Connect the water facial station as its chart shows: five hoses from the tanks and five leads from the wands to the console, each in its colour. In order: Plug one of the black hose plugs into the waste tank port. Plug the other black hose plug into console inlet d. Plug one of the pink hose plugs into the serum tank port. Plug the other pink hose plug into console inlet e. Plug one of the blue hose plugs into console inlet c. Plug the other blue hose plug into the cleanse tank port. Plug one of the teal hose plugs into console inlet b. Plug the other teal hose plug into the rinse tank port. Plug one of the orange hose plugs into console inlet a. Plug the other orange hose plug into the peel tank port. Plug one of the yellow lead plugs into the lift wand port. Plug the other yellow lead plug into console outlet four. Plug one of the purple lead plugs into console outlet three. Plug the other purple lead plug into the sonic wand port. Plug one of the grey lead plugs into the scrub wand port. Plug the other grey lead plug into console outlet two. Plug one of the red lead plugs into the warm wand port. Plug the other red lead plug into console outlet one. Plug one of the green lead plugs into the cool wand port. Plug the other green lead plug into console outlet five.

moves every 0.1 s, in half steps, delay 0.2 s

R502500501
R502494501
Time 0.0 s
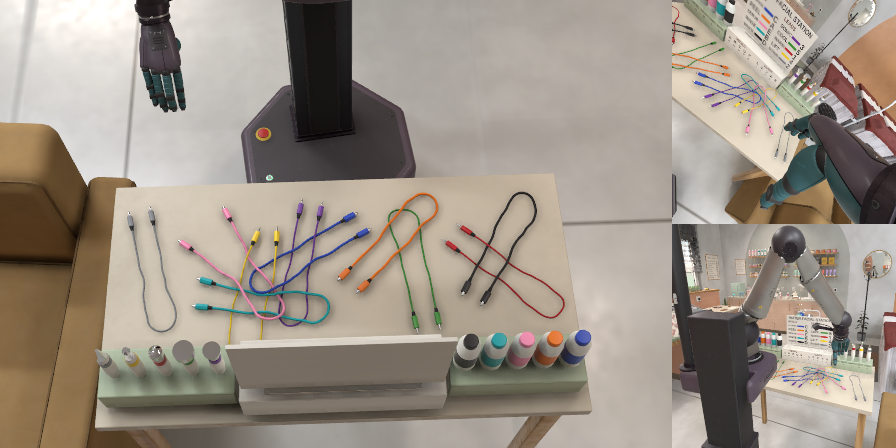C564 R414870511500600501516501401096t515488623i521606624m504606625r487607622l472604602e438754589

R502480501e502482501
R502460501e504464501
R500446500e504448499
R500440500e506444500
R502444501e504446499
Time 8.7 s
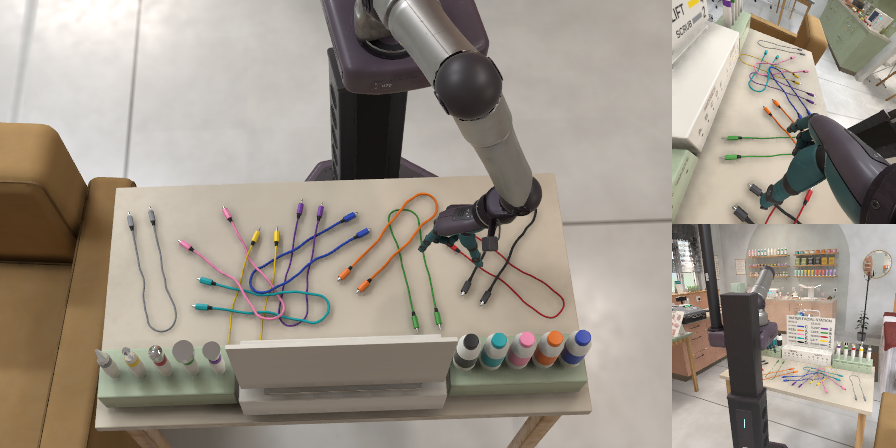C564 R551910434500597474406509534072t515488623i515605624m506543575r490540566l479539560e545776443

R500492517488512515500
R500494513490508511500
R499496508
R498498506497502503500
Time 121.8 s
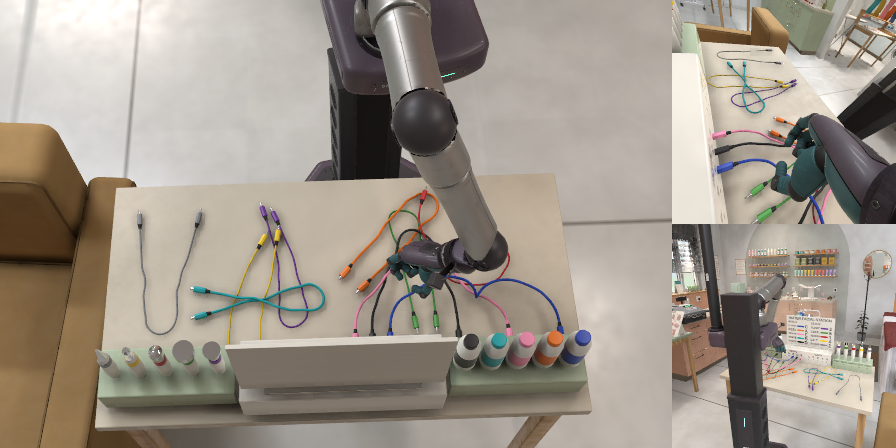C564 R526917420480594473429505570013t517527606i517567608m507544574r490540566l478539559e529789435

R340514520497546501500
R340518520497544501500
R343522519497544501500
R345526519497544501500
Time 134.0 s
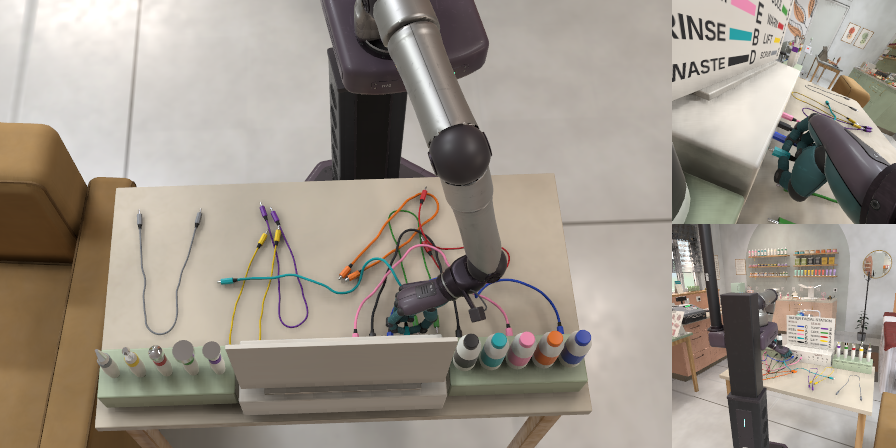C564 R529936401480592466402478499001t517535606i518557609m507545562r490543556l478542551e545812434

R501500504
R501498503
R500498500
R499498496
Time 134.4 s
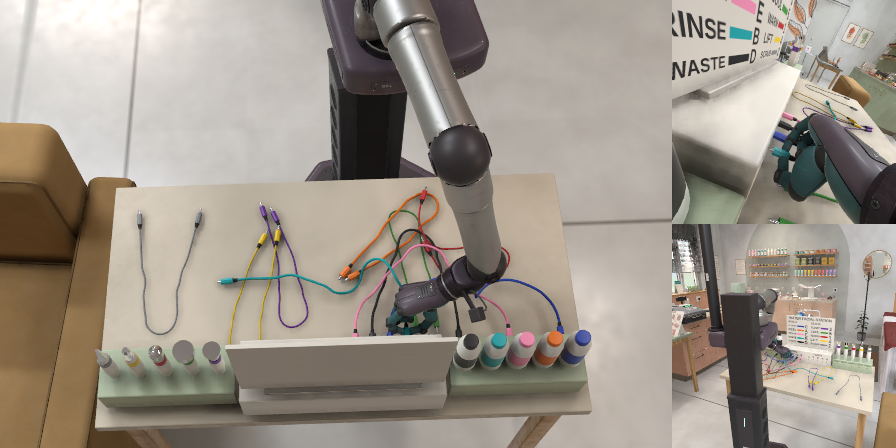C564 R529937401480592465402478498001t517535606i518557609m507545562r490543556l478542551e545813435

R498498493
R498498493
R498498493
hold
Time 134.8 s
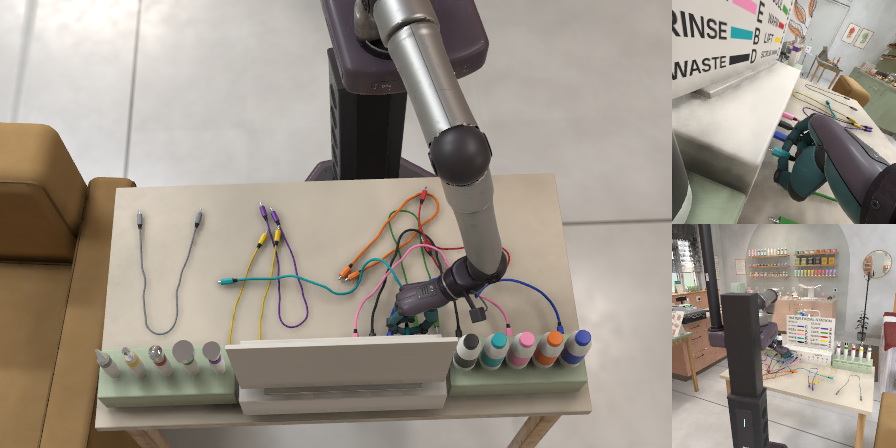C564 R530937401480592466402478498001t517535606i518557609m507545562r490543556l478542551e545813435

R500498494
R498498493500500500500
R498498493502500501500
hold
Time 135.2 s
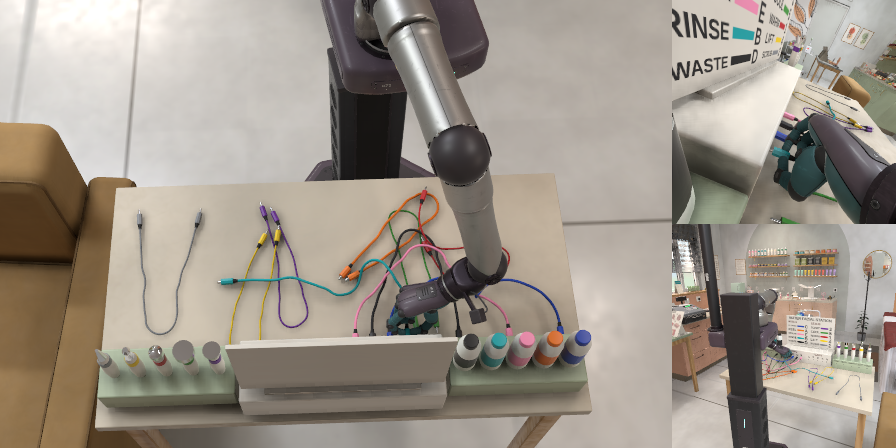C564 R530937400480592466403478498001t517535606i518557609m507545562r490543556l478542551e545813435

R500498494504500501500
R499498496
hold
R499498496503498499500
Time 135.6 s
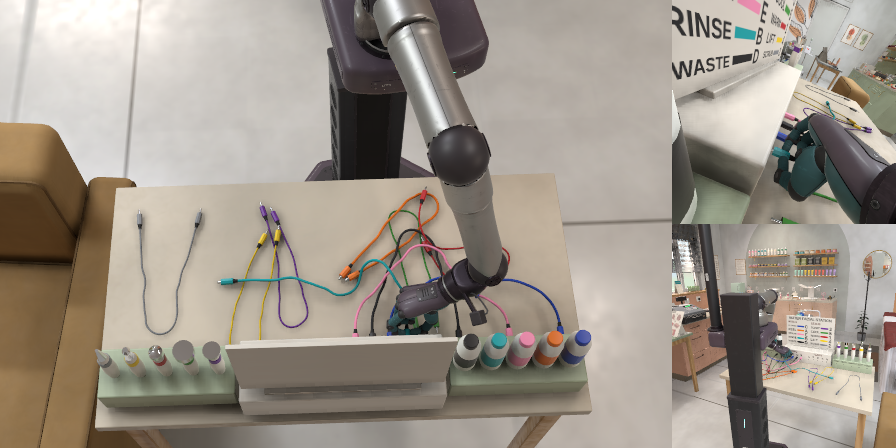C564 R530937400479592467403477498001t517535606i518557609m507545562r490543556l478542551e545813434

R499498497
R500496500
hold
R499498502
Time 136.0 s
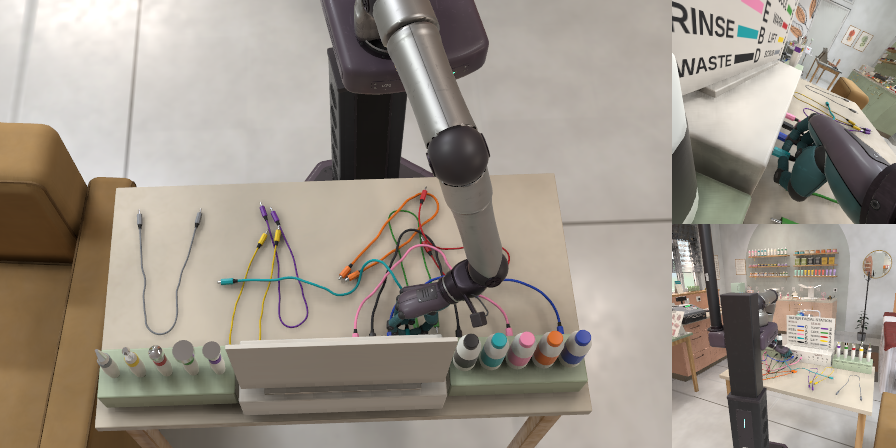C564 R530937400479593469403477497001t517535606i518557609m507545562r490543556l478542551e545813434

R497498503
R497498501
R497498497
hold
R498500495
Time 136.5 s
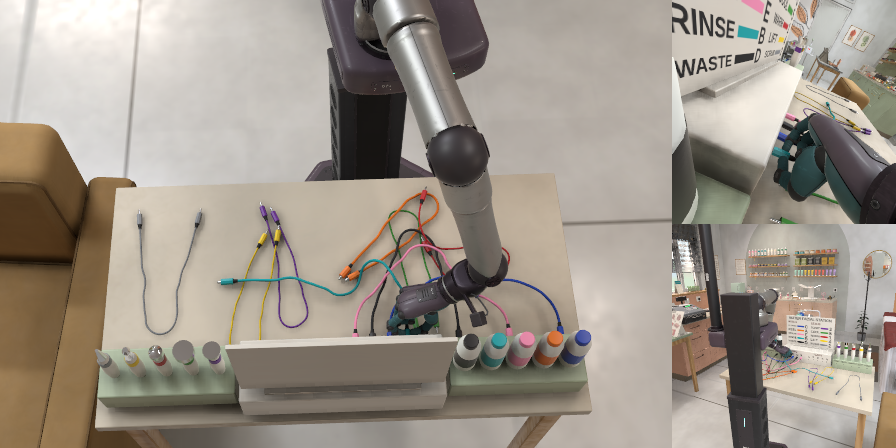C564 R530937400480593469403478497001t517535606i518557609m507545562r490543556l478542551e544813434

hold
R498498495
R498500499
R498502499
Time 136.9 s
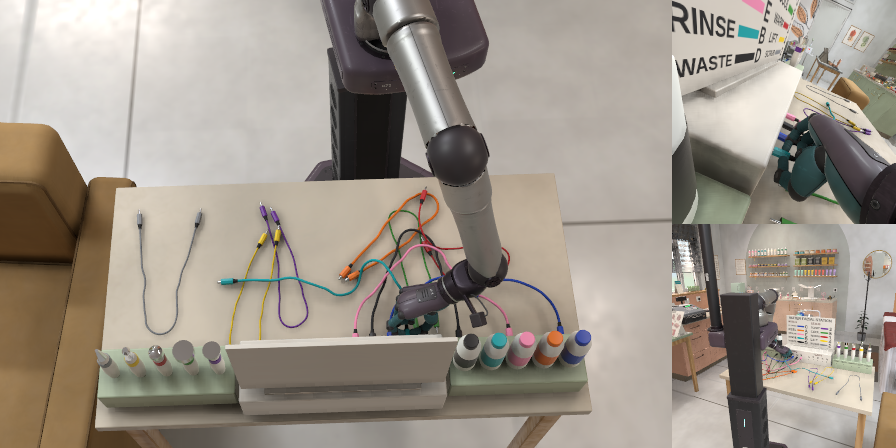C564 R530937400480593469403478497001t517535606i518557609m507545562r490543556l478542551e544813434

hold
R501500503
R502500501
R501500503
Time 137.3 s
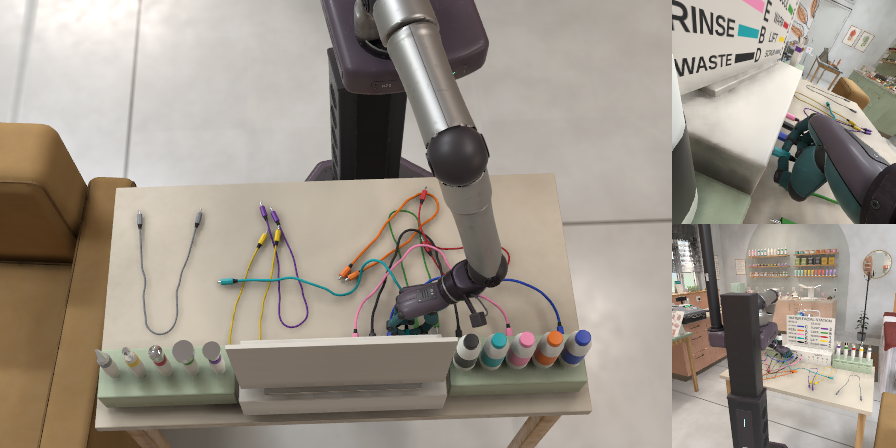C564 R530937400480593469403478497001t517535606i518557609m507545562r490543556l478542551e544813434

R501498503
hold
R503498499
hold
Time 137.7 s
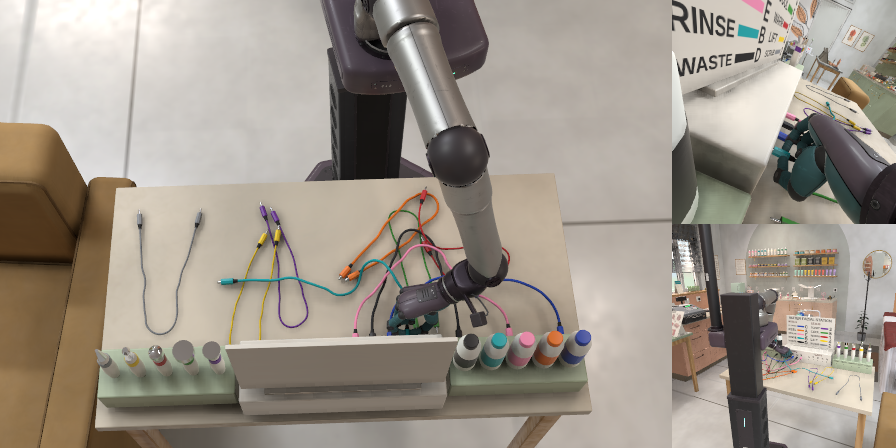C564 R530937400480593469403478497001t518535606i518557609m507545562r490543556l478542551e545813434

R502498494
hold
hold
R500498494
hold
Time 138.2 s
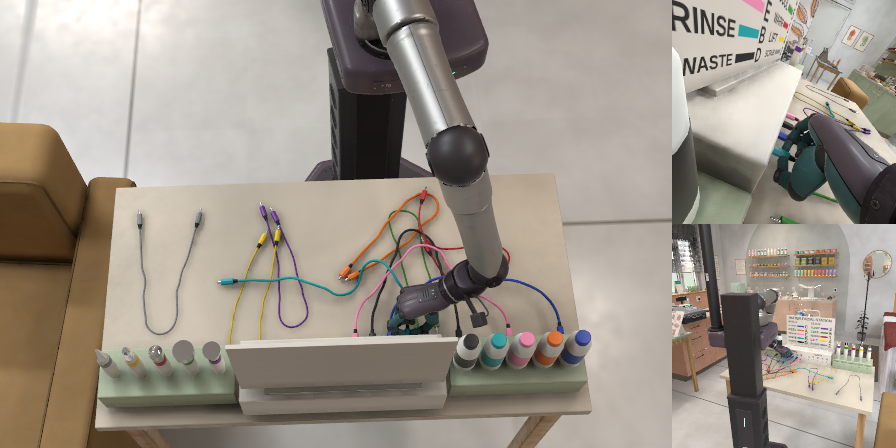C564 R530937400479593469403478497001t518535606i518557609m507545562r490543556l478542551e545813434

hold
R498498495
R499498496
R501494498
hold
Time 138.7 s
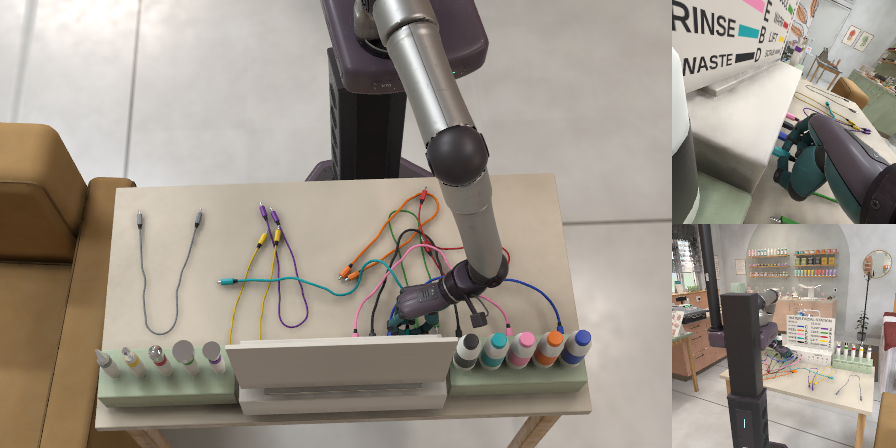C564 R530937400480593469403478497001t518535606i518557609m507545562r490543556l478542551e544813434

R500494500
R497494501
R498496499
R499498497
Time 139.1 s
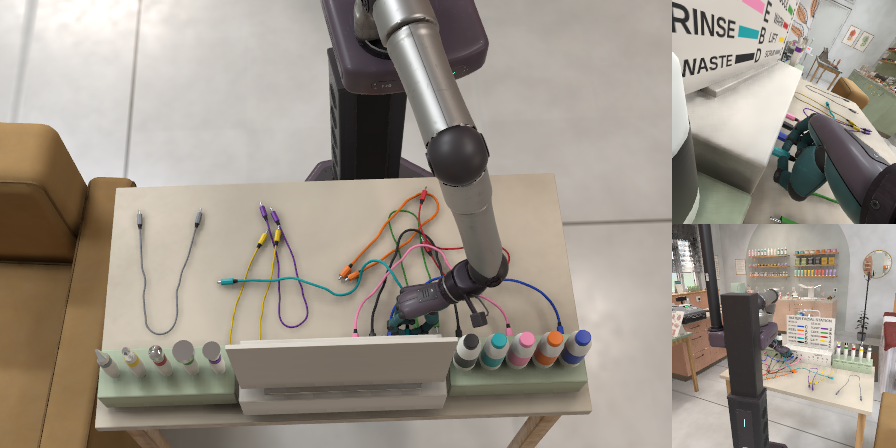C564 R530937400480593469403478497001t518535606i518557609m507545562r490543556l478542551e544813434

hold
R499498496
R498498495
hold
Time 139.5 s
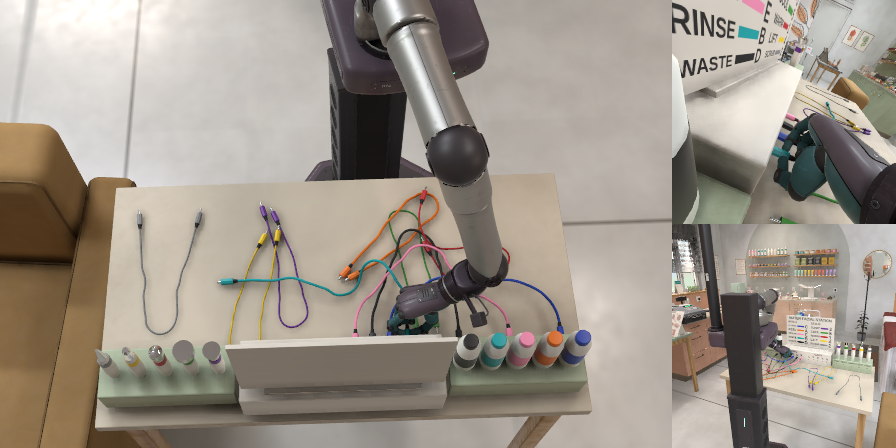C564 R530936400480593469403478497001t518535606i518557609m507545562r490543556l478542551e544813434

R494496498
hold
R494498500
R493502502
